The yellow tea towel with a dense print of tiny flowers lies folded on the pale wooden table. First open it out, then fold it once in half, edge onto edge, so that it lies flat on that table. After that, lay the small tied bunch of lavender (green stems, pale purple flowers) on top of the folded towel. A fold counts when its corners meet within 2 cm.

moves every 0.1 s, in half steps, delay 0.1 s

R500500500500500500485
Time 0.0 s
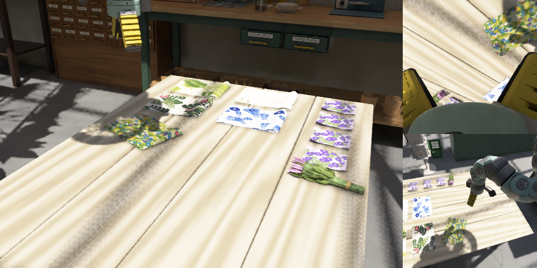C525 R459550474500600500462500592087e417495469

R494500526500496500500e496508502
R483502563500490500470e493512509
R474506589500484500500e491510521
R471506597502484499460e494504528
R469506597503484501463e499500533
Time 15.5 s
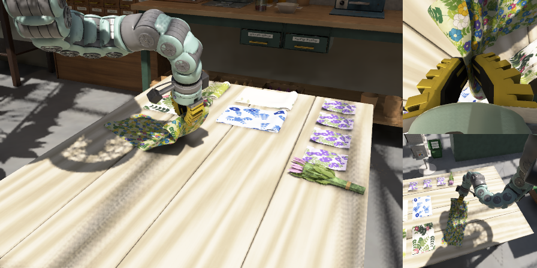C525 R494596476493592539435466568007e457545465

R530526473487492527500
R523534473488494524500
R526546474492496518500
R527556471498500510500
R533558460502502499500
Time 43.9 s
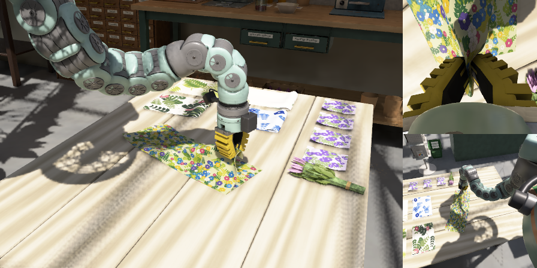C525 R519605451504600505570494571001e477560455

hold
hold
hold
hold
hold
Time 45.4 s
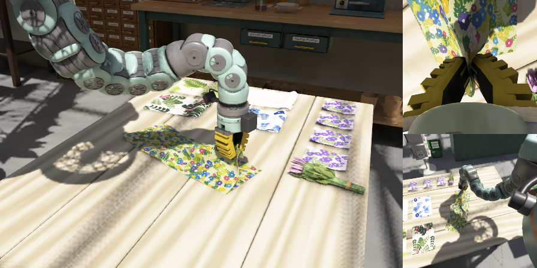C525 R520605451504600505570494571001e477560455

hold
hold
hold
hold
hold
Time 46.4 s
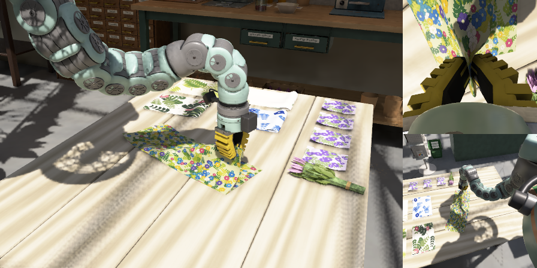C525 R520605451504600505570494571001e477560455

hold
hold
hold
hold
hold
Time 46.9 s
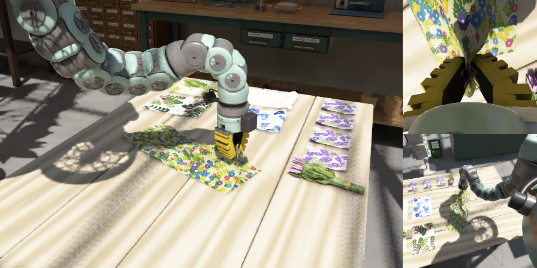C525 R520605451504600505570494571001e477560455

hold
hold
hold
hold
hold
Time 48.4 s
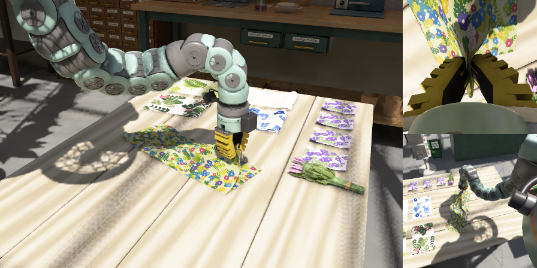C525 R519605451504600505570494571001e477560455

hold
hold
hold
hold
hold
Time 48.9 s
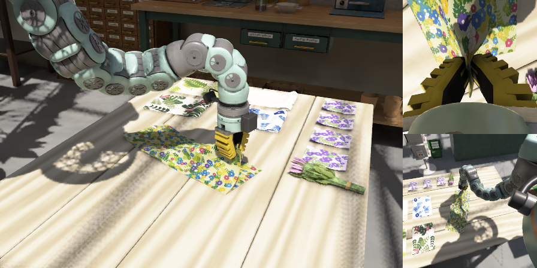C525 R519605451504600505570494571001e477560455

hold
hold
hold
hold
hold
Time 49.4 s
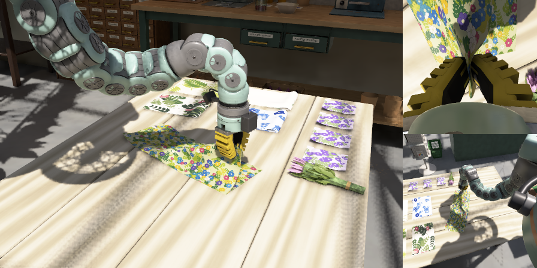C525 R520605451504600505570494571001e477560455

hold
hold
hold
hold
hold
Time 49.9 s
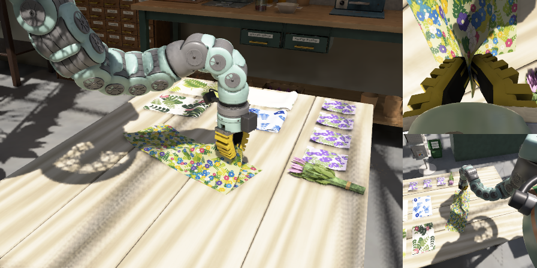C525 R519605451504600505570494571001e477560455

hold
hold
hold
hold
hold
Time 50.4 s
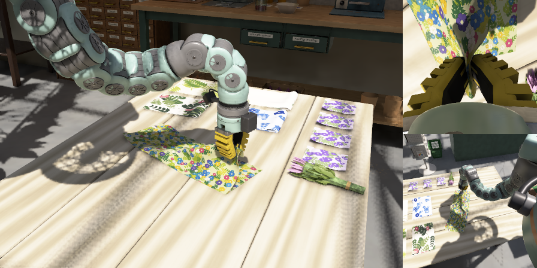C525 R519605451504600505570494571001e477560455

hold
hold
hold
hold
hold
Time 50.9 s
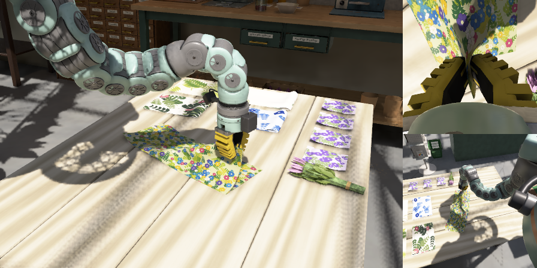C525 R519605451504600505570494571001e477560455

hold
hold
hold
hold
hold
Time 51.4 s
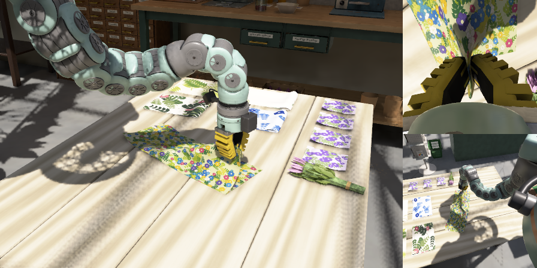C525 R519605451504600505570494571001e477560455

hold
R500502500e499494498
Re497488497
Re496482495
R499500503e496480495
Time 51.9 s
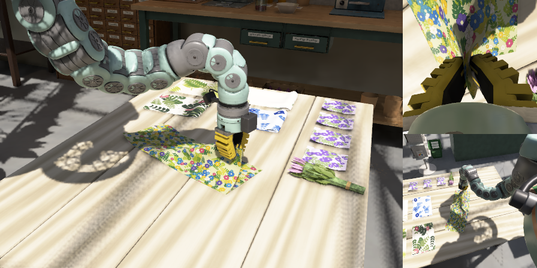C525 R520605451504600505570494571001e477558454

Re495478493
Re497480493
R500498500e498482494
Re498486496
hold
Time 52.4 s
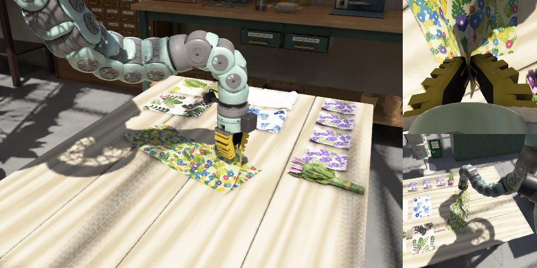C525 R519605451504600504570494571001e476553453

hold
hold
hold
hold
hold
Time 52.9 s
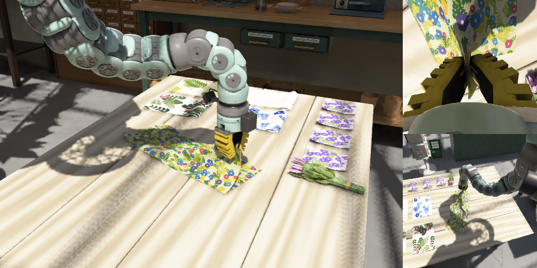C525 R519605451504600505570494571001e476553452

hold
hold
hold
hold
R482488477505500496500e477500501
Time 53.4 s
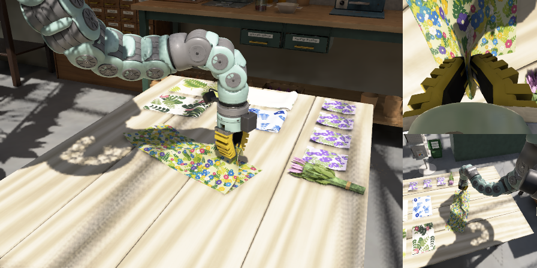C525 R519605451504600504570494571001e476553452

R462476451507502491500e457502500
R445476430510502487500e448498500
R440482428511502489500e454492498
R435492425511502489500e463488494
R435506425511502489500e471490486
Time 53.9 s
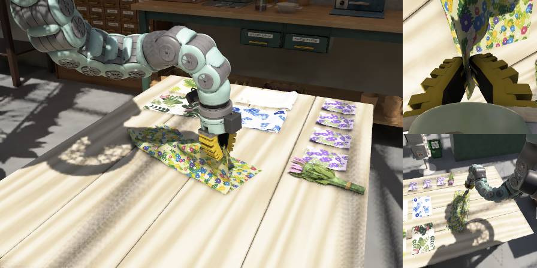C525 R508600438514598513570481569001e464551452

R433524428511500491500e473506472
R438536435511500491500e473522461
R447548446510500492500e475532461
R460556456508502492500
R473556472
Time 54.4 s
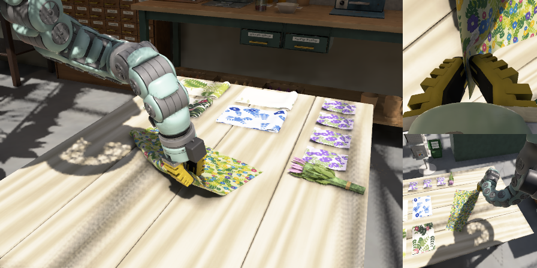C525 R493608422523595522567468567001e458557444

R485548485503500497540
R493528494
R497508497
R500496500
R500494500
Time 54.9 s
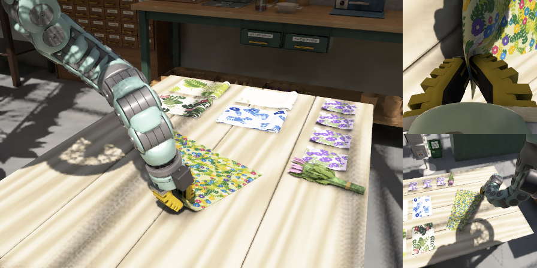C525 R490616418525594524567465566001e457560441

R497492497
R494490496
R492486490
R488482488
R487468484e506482498
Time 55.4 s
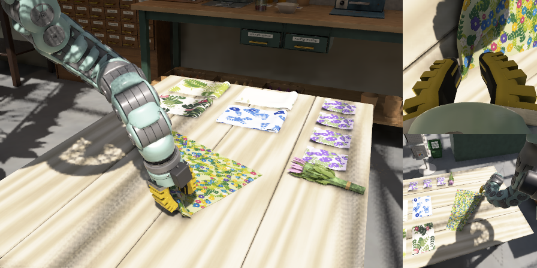C525 R489613417525594524567465566033e456559441

R485454485e514470498
R488440488e520460501
R491438489499500503500e527452502
R495458493e522462502
R500482500
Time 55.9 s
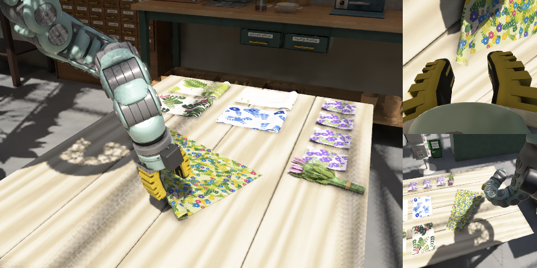C525 R486600414525594523567466566041e461550441

hold
R500500500
hold
R501500502500498500500
R499504520496484502500
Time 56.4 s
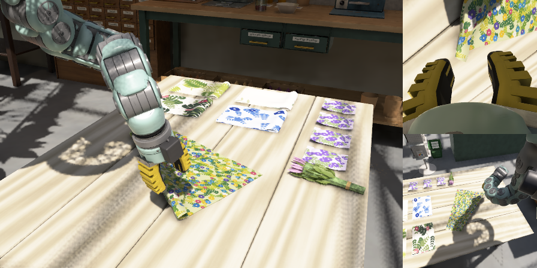C525 R486599414524594524567466566041e461549441

R501508539492470501500
R501510549490462502500
R499510550488460503500
R500510548488462503500
R500512548487462501500
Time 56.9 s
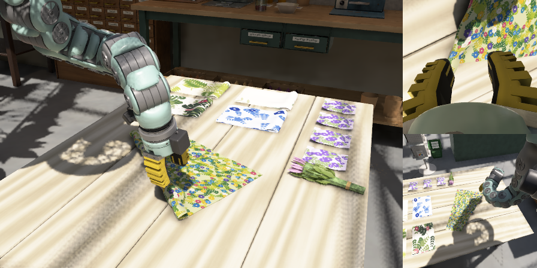C525 R486601425516596522546473584041e456551450

R502510547487462501500e483498537
R500510548488462503500e485496537
R501510549488462503500e483500533
R500510548488460503503
R500510548488460503500
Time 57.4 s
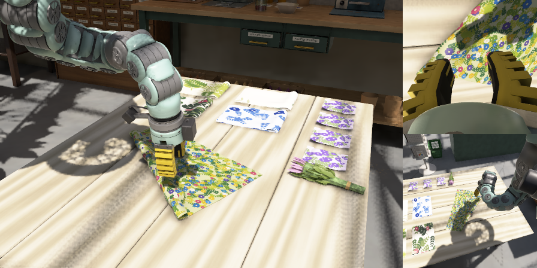C525 R486604437508599515515484597041e452552458

R501510549488462503500
R501510549490462502500
R501510549490462502500
R500510548490460502500
R499508550490460502500
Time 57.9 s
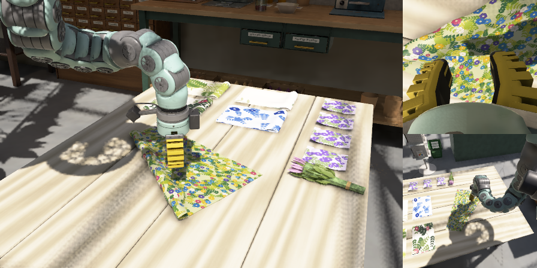C525 R487607450501600506481494598046e448553464

R500506548491462499500
R501504549494462500500
R501504549497460499500
R503502549499460498500e497496519
R500504548500460500500e497494519
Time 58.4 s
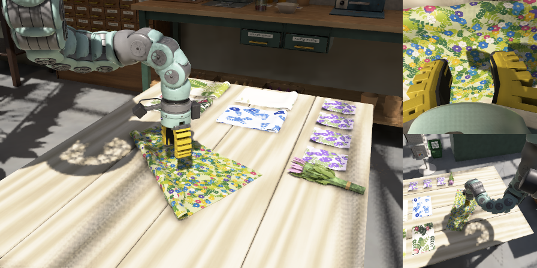C525 R487608462500600500448500585046e446554469

R500502548500460500500
R500500548502460499500
R502500547502460499500
R503502549502460499500
R501500549500460500500
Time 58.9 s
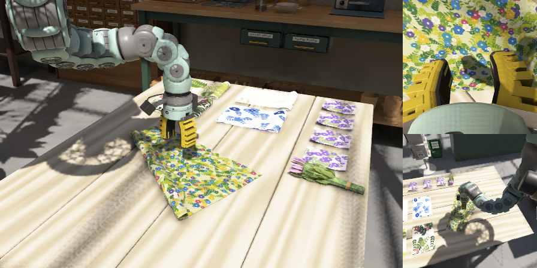C525 R487609474500600500421500561046e446553473

R498500548500460500500
R498502548502460499500
R500502548502460499500
R502500547502460499500
R501500545502458499500
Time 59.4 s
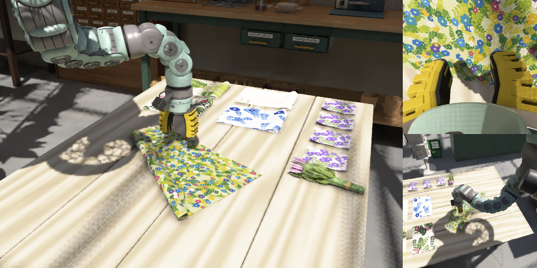C525 R488609487500600499404500530046e448553476

R500504541502460499500
R500510543501466497500
R502518542501472497500
R502532536502484499500
R499542524
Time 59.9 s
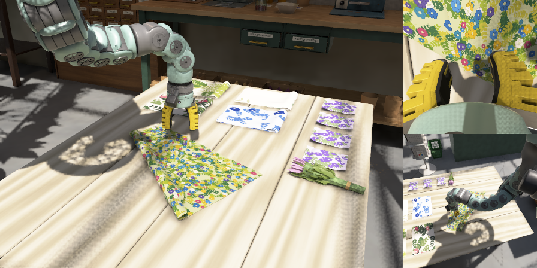C525 R488612498501600499400501499046e452553478

R499530513
hold
hold
hold
hold
